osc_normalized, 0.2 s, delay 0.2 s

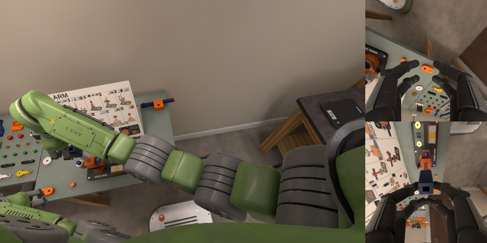R 398 357 255, 0 25 -97, -100 1 0, 22, tips 18 -19 146, 18 19 146, -18 5 142, -18 -7 142. L 255 521 132, 16 8 -98, -45 89 0, 27, tips 18 21 146, 18 -22 146, -18 -22 146, -18 21 146. Base. Camera 97 -9 862, 48 -10 -87, -19 -98 0

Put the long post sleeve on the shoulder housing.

[-0.002, 0.005, -0.097, 0.000, 0.000, 0.000, 0.89, 0.000, 0.000, 0.000, 0.000, 0.000, 0.000, 0.000, 0.000, 0.000, 0.000, 0.000, 0.000, 0.000, 0.000, 0.000, 0.000, 0.000, 0.000, 0.56, 0.000, 0.000, 0.000, 0.000, 0.000, 0.000, 0.000, 0.000, 0.000, 0.000, 0.000, 0.000, 0.000, 0.000, 0.000]
